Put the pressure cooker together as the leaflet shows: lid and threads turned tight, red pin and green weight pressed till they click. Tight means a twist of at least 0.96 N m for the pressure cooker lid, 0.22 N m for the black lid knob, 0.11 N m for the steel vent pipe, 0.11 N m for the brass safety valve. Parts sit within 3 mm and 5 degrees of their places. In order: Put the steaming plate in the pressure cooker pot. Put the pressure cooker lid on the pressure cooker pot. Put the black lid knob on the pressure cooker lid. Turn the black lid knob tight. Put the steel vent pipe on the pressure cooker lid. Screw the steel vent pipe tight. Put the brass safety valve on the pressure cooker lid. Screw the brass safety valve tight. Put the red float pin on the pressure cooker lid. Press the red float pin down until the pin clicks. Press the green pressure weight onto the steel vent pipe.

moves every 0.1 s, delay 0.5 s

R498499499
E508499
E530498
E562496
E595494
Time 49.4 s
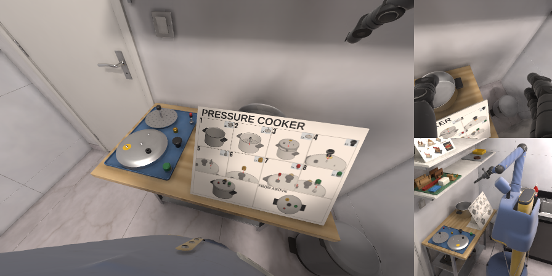C547 R585514309552566554577492437153t500408677i515590678m485590678e622433198 E518547

E624492
E643490
E651490
E646490
E630491
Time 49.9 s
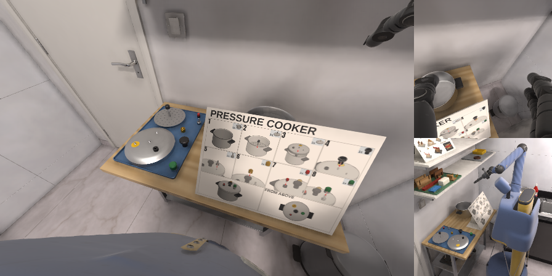C546 R596514296559566546567492426153t500408677i515590678m485590678e617433180 E527546

E602493
E566496
hold
hold
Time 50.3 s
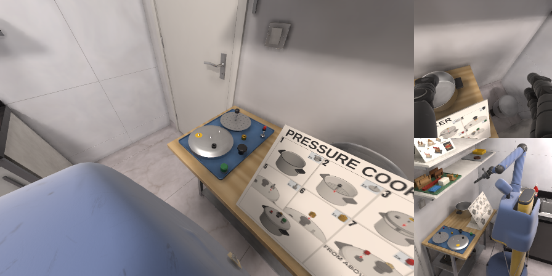C544 R618515230575566506515492401153t500408677i515590678m485590678e571434122 E560544

hold
hold
hold
hold
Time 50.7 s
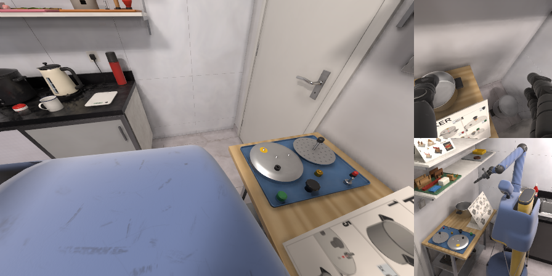C542 R609516181570566475473492404153t500408677i515590678m485590678e522435102 E584542

hold
B498501502
B492504506
B484508511
B476512515
B469516520
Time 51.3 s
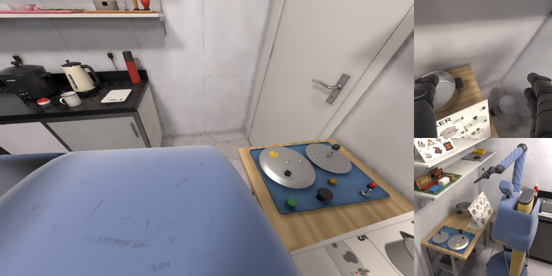C542 R608516178570566473470492405153t500408677i515590678m485590678e519435101 E586542

B462519526
B456521530
B450524534
B445526537
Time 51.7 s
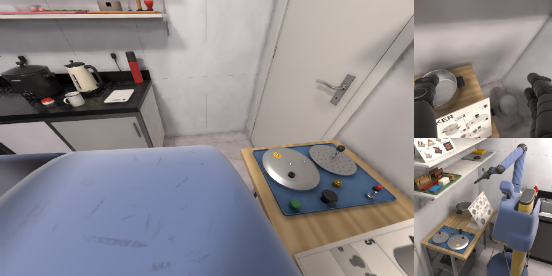C542 R607516178570566473470492405153t500408677i515590678m485590678e517434103 E586542

B441528539
B437530542
B436531543
B434531544
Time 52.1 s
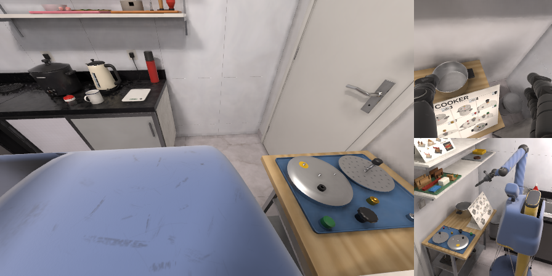C542 R607516178570566473470492405153t500408677i515590678m485590678e517434103 E586542

B433531544
B434531544
B437530543
B439529541
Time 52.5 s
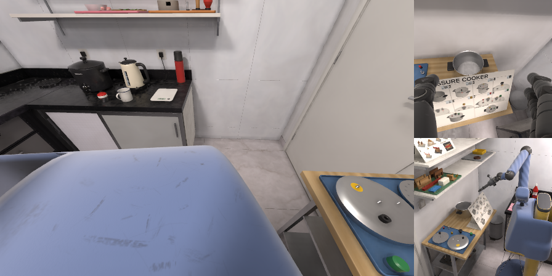C542 R607516178570566473470492405153t500408677i515590678m485590678e517434103 E586542

B442527538
B448525535
B452523532
R500499501 B458521528
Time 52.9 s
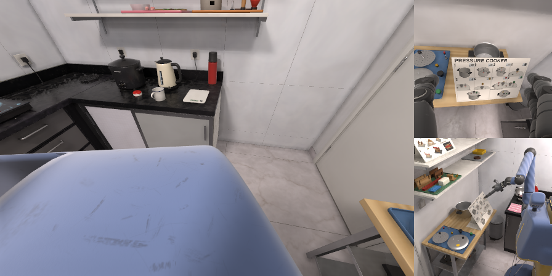C542 R608516178570566473470492405153t500408677i515590678m485590678e518435103 E586542

B465517523
B472514519
B480510514
B487506508
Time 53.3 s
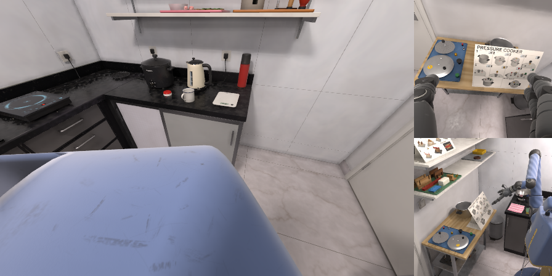C542 R608516178570566473470492405153t500408677i515590678m485590678e518435102 E586542

hold
hold
hold
hold
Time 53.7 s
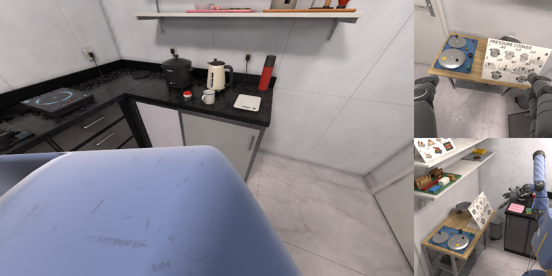C542 R608516178570566473470492405153t500408677i515590678m485590678e519435101 E586542

hold
hold
hold
hold
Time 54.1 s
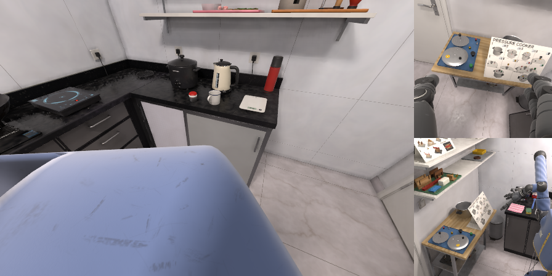C542 R608516178570566473470492405153t500408677i515590678m485590678e519435101 E586542

E498500
E486500
E464500
E436501
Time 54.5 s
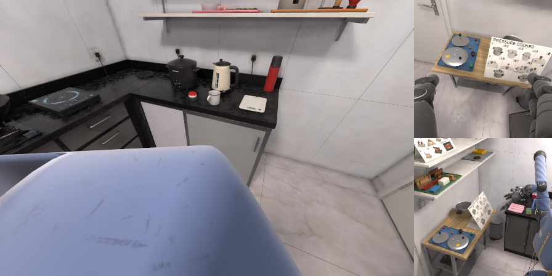C542 R608516178570566473470492405153t500408677i515590678m485590678e519435101 E586542

E407502
E381502
E358503
E340503
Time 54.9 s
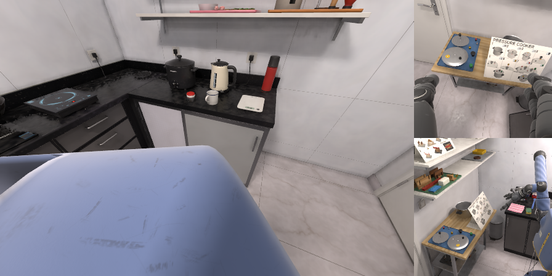C542 R610516184571566476475492403153t500408677i515590678m485590678e525435102 E583542

E329503
E325503
E327503
E336503
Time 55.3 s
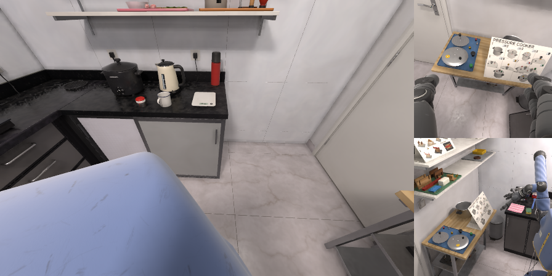C543 R618516236574566509519492402153t500408677i515590678m485590678e576434126 E558543

E352503
E373502
E399502
E429501
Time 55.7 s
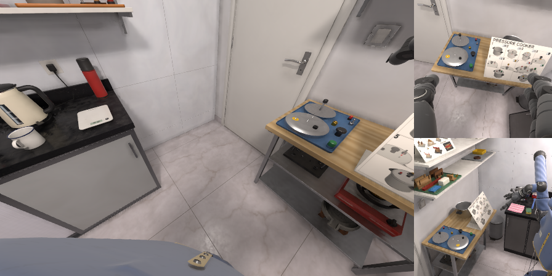C544 R581515313549566556580492440153t500408677i515590678m485590678e624434203 E516543

E459501
hold
hold
hold
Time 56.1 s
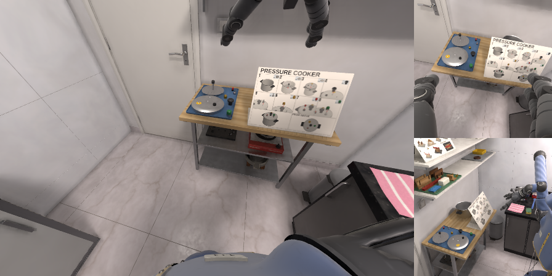C544 R520515343510566574599492494153t500408677i515590678m485590678e616434275 E482544

hold
hold
hold
hold
